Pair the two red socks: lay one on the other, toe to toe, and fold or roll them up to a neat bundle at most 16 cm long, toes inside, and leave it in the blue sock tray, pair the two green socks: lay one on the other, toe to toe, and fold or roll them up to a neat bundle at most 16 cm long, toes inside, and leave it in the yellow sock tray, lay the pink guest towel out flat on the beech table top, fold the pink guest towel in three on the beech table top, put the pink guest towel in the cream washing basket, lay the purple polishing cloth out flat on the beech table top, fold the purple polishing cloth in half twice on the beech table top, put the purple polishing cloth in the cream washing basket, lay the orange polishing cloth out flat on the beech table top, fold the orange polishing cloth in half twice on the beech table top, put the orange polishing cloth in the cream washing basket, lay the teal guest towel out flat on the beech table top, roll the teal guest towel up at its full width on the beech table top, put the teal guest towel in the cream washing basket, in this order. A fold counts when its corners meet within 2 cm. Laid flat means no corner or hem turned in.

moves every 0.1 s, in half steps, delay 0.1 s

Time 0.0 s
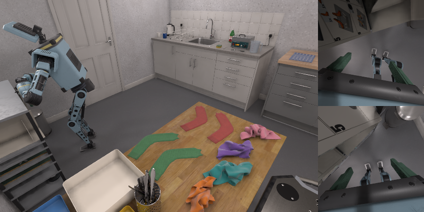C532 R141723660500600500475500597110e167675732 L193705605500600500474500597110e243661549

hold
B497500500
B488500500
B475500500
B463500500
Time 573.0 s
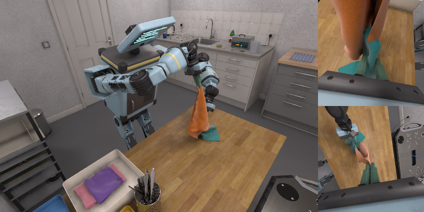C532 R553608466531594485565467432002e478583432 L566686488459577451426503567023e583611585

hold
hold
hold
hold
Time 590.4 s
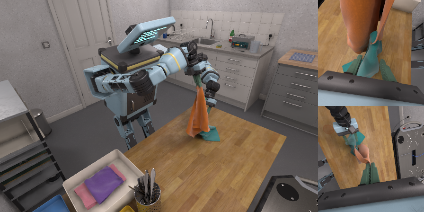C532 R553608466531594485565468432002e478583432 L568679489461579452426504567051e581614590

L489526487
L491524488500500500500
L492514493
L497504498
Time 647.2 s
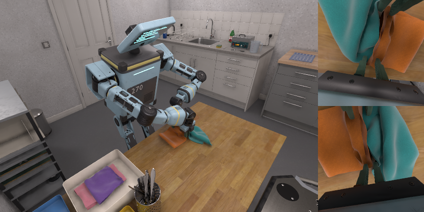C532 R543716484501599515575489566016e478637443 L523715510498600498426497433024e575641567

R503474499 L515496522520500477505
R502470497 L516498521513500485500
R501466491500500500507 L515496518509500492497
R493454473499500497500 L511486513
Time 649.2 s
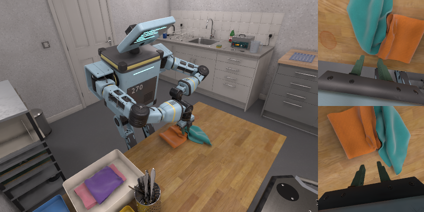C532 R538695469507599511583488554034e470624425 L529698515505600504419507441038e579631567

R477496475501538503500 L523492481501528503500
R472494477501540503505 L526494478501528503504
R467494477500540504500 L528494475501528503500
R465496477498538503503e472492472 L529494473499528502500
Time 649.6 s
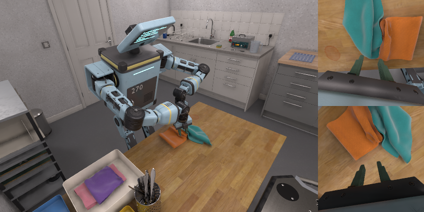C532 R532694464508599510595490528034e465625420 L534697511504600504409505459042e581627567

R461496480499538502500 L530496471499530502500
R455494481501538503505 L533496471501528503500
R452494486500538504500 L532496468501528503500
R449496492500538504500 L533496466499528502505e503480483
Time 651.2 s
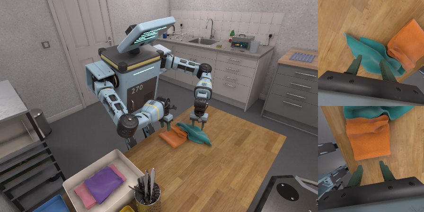C532 R505694481506600501565497424048e456633416 L561699481500600504409498542052e580621551

R521504540500540504500 L518524469499528502500e491504472
R524504535499538502503 L513526473499528502500
R523506532499538502500 L511526474499528502504
R522506529501538503500 L508528479501528503500
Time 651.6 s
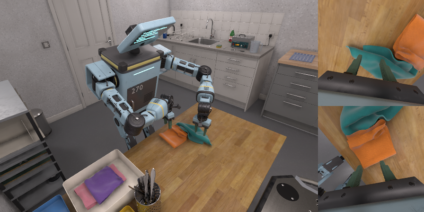C532 R509694488503600500544498410051e463638425 L565704475499600504418497558052e578623544

R522506526501538503500 L505526484501528503500
R524504523499538502504 L503526488499528502500
R520502521499538502500 L502524489499528502500
R518502517501536503500 L499522490501526503500
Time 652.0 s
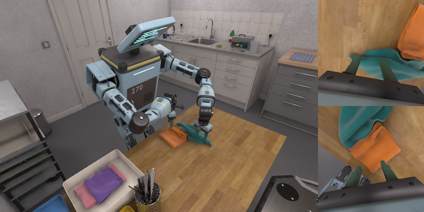C532 R515696494501600499513499401055e467642432 L566711471497600504435495575056e576626540

R511502509502522501500 L499512495500516500500
L499504497
hold
hold
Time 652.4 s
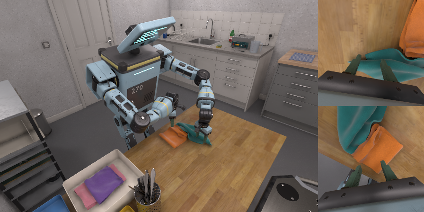C532 R516696496500600499500499400055e469644436 L566713470498600505442495582056e574628538

R500500500
hold
L500504500500498500500
L502512501500492500500
L499520502500488500500
L500524500500488500500
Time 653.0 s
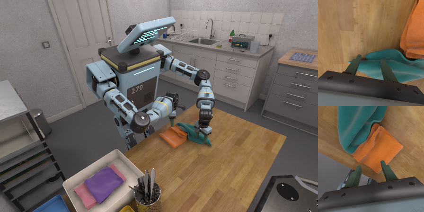C532 R516696496500600499500499400055e469644435 L566714470497600505440495580056e574628538

L500522500500488500500
L502520501500488500500
L502520501500490500500
L502520501
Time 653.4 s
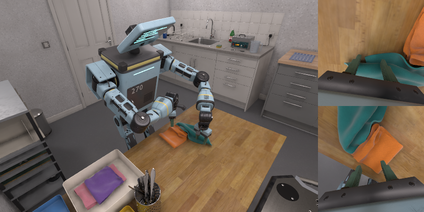C532 R516696496500600499500499400055e469644435 L566719470497600504433495574056e573631537

L501516503
L502516504
L501512505500500500493e498500499
R500500500 L499508506502500501500
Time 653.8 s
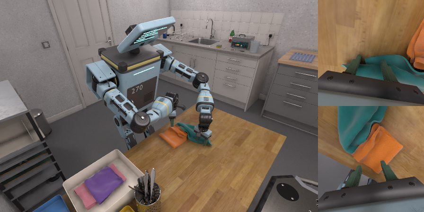C532 R516696496500600499500499400055e469644435 L566722470497600504432495573056e572633537

L495508509502500501485
L493508508502500501500
L494508506502500501490
L493506508501500503490
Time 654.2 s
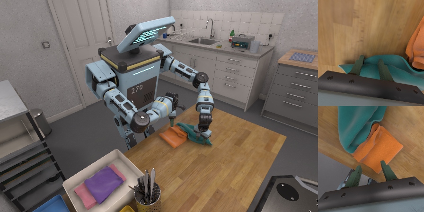C532 R516696496500600499500499400055e469644436 L566722471496600506431493572040e572632537

L494506506501500503492
L493508508502500504500
L494508506502500504493
L493508508503500502500
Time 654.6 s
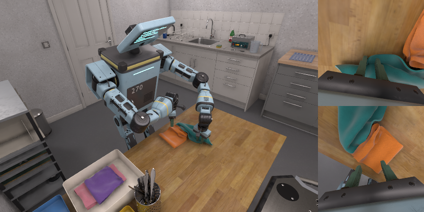C532 R516696496500600499500499400055e469644436 L564722472494600507431490572023e572633537

L493508508502500501492
L492510509
L495510509499502502497
L492510509
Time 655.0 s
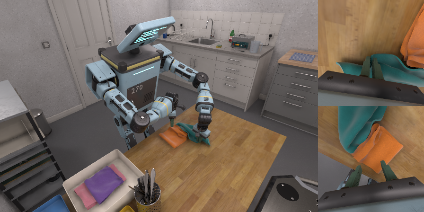C532 R516696496500600499500499400055e469644436 L563722474493599509431488572008e572633537

L493510508500500500500
L496510507
hold
hold
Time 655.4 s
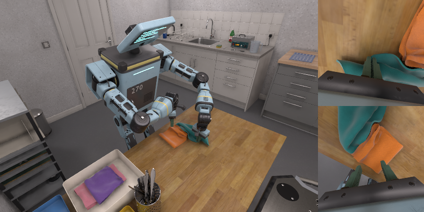C532 R516696496500600499500499400055e469644436 L562722474492599509432488572003e572633538

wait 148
L498504503500498500500
L500496504497496498500
L503490502496494495500
L505484499496494495500
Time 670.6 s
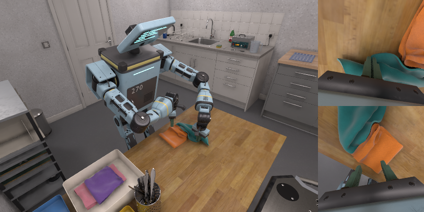C532 R516696496500600499500499400055e469644436 L562721475494600507430490571003e573633539

L511480497498494496500
L515480497497494498500
L520482498495496497500
L520486498496496495500
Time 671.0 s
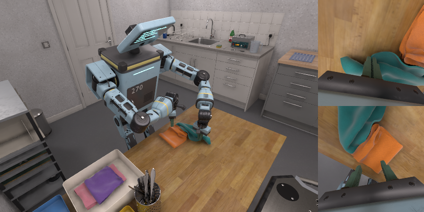C532 R516696496500600499500499400055e469644436 L565718474496600505427493568003e574630541

L522490499496494495500
L522494499498494496500
L521494500498494496500
L516496500496496495500
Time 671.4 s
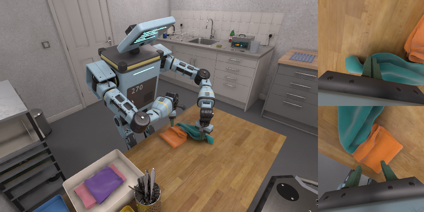C532 R516696496500600499500499400055e469644436 L570715474499600502424498565003e576629543

hold
L503500499500498500500
hold
L500502500
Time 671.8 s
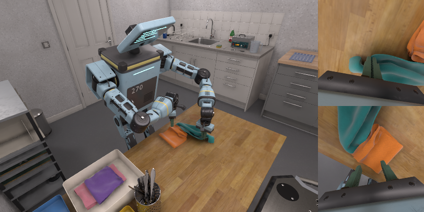C532 R516696496500600499500499400055e469644436 L571714474500600500423500564003e576628544

Le503494499
hold
hold
hold
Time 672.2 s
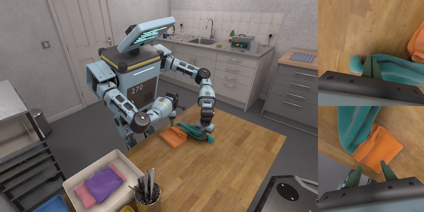C532 R516696496500600499500499400055e469644435 L571715474500600500423500564003e577628543

hold
L506500501500496500500
L512500500500494500500
L516500500500492500500
L518500501500492500500
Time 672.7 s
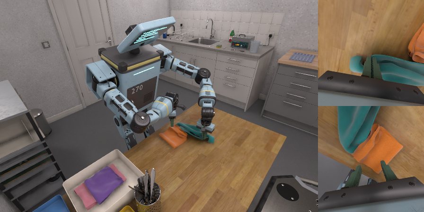C532 R516696496500600499500499400055e469644435 L573714474500600500421500562003e577627544

L520500502500492500500
L522500501500492500500
L523500500500492500500
L523500500500492500500
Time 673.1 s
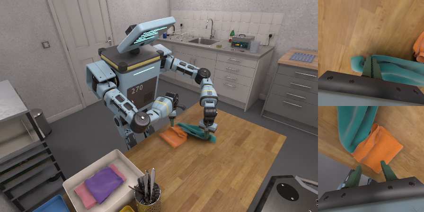C532 R516696496500600499500499400055e469644435 L577714474500600500418500557003e577628544

L521500500500492500500
L519500499498492499500
L516500500499492497500
L512500500501494498500
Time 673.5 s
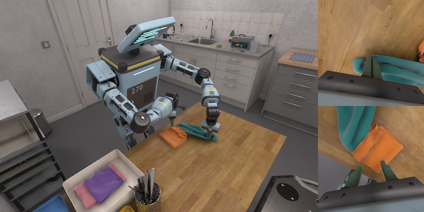C532 R516696496500600499500499400055e469644435 L581714474500600500415500553003e577628544

L507500500500496500500
hold
hold
hold
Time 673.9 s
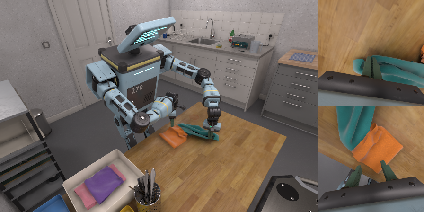C532 R516696496500600499500499400055e469644435 L583714474501600500413500549003e577628544

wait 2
L504500500500498500500
L509500501
L512502500500496500500
L513502501500496500500
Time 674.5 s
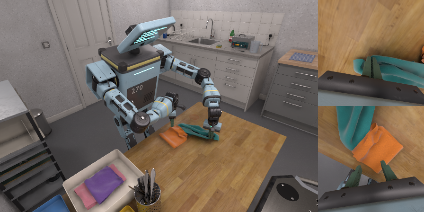C532 R516696496500600499500499400055e469644435 L584714474501600500413501549003e577628544

L516502500500496500500
L520502502500496500500
L518502501500496500500
L518502501500496500500
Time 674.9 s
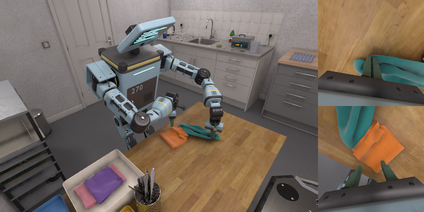C532 R516696496500600499500499400055e469644435 L587715474501600500411500546003e576628544

L518502501500496500500
L518502501500496500500
L514500499500496500500
L512500500500496500500
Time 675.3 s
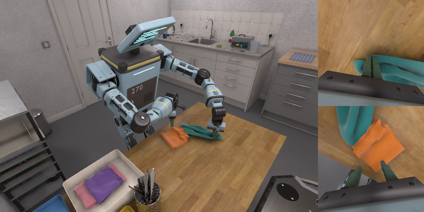C532 R516696496500600499500499400055e469644435 L591715475500600500410500544003e576629543

hold
hold
hold
hold
R502520497
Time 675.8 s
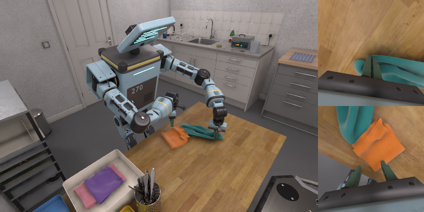C532 R516696496500600499500499400055e469644435 L592715475500600500409500542003e576629543

R502538492
R501548491e492510502
R502548492
R504546493
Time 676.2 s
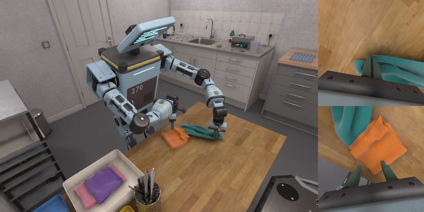C532 R517702495500600499500499400055e467646436 L592715475500600500409500542003e576629543

R502546492
R503544490
R502544492
R503534495
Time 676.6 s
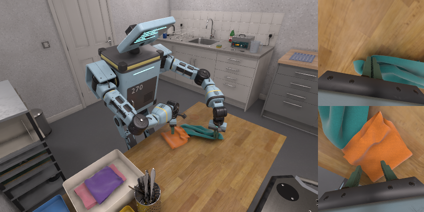C532 R517712493500600499500499400055e465649437 L592715475500600500409500542003e576629543

R501524498
R499518502
R500518500
R500518500
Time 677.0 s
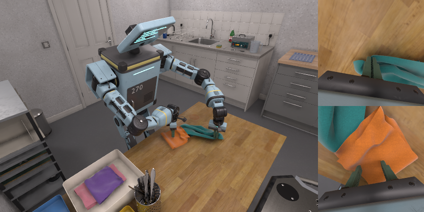C532 R518718492500600499500499400055e464651438 L592715475500600500409500542003e576629543

R500518500
hold
hold
hold
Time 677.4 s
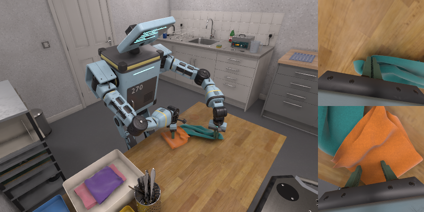C532 R518721492500600500500500400055e464653439 L592715475500600500409500542003e576629543

hold
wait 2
L505500503500494500500
L512498507500490500500
L516498512500490500500
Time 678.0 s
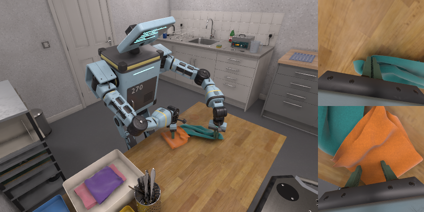C532 R518721492500600500500500400055e464653439 L593715475500600500409500541003e576629543

L518500513500490500500
L519500515500490500500
L520500518500490500500
R500502500 L521498519500490500500
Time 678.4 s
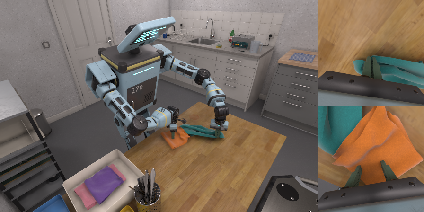C532 R518721492500600500500500400055e464653439 L596715478500600500406500534003e576629545

L522496522500490500500e508490514
L519496523500490500500
L518496522499490497500
L517498519498490499500
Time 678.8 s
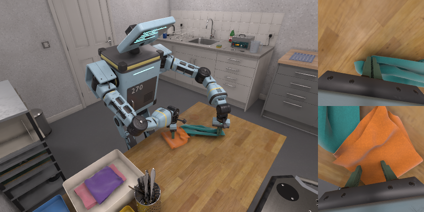C532 R518721492500600500500500400055e464653439 L600714482500600500404500527003e578627548

L515498518500490500500
L512500516500490500500
L509500512500490500500
L508500507
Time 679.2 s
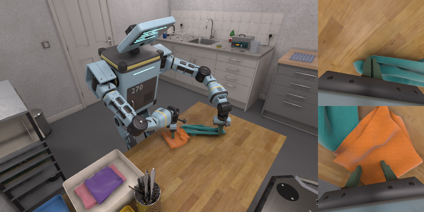C532 R518721492500600500500500400055e464653439 L603714486500600500402500520003e579627552

hold
hold
hold
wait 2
L503500506501496498500
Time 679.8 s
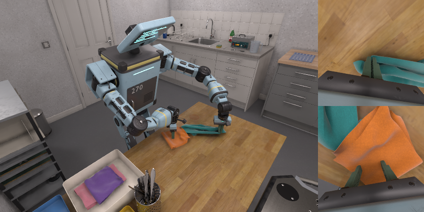C532 R518721492500600500500500400055e464653439 L604714487500600500401500517003e579627553

L506500513501492498500
L510500519500490500500
L509500524500490500500
L510498527500492500500
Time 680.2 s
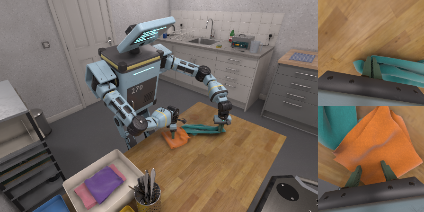C532 R518721492500600500500500400055e464653439 L605714490500600501401500512003e579627554

L509498528500492500500
L510498531500490500500
L510500531500490500500
L510498531498492499500
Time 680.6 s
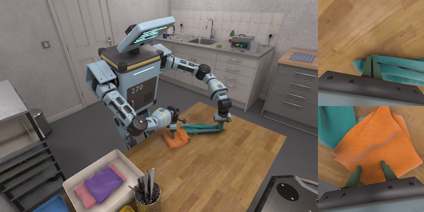C532 R518721492500600500500500400055e464653439 L607714496500600501400500505003e581626560

L508498530500492500500
L507498527500492500500
L507498525500492500500
L504498521501490498500
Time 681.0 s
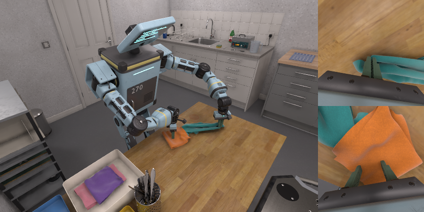C532 R518721492500600500500500400055e464653439 L608713503500600500400500499003e581625566

L503500518501492498500
L501502510500496500500
hold
hold
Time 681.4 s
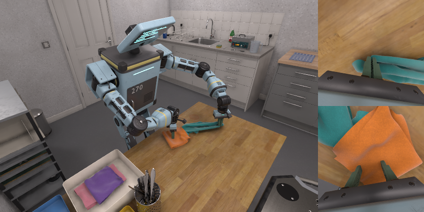C532 R518721492500600500500500400055e464653439 L609713506500600500400500495003e581625569

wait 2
R500494500499494497490 L498500499
R502484501499488497490 L497500498
R504478505500486496496 L494500499e503492499
R507474508500486496492 L491500499
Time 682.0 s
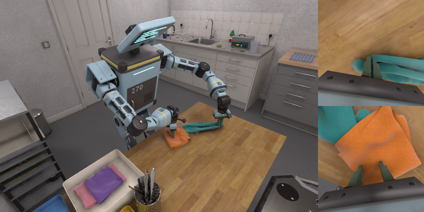C532 R518720492501600499504499400045e464652438 L608713505500600500400500495003e581625569

R511472513500486496500 L489500498
R515470518502484497494e518480501 L492502498
R519476523502484497500 L492502498
R522482526501486494494 L492502498
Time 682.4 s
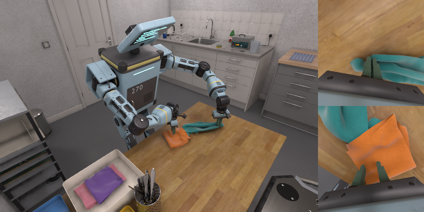C532 R519715495504600500514500401032e466649438 L607713505501600500400501495003e582624569

R524486530501486494500
R526488531500486496494
R526494531502486497500
R526498531502486497494
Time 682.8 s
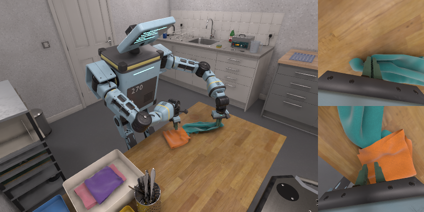C532 R525711501508600502526500403019e471647442 L605713505500600500400500495003e582624569

R524500530500486496500
R523502527501486494496
R522506522501486494500
R520506521500486496497
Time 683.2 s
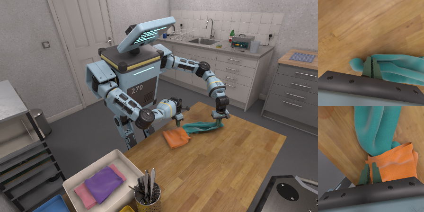C532 R530711508511599504536500407009e474646447 L606713505500600500400500495003e582624569

R518506517502484497500
R514506515502486497500
R508504507502492497500
hold
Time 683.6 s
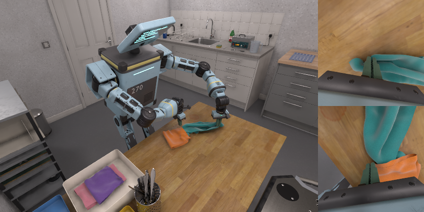C532 R534712511513599506546499411002e476646451 L606713505500600500400500495003e582624569

R500500500
hold
hold
R499508502
R499518502
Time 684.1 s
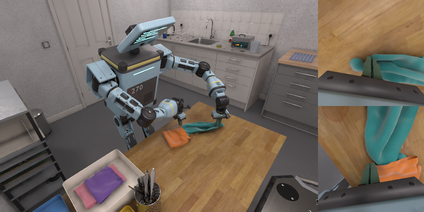C532 R534712512514599507547499412002e476646451 L605713505500600500400500495003e582624569

R496522502e501502505
R496520502
R499518502
R499518502
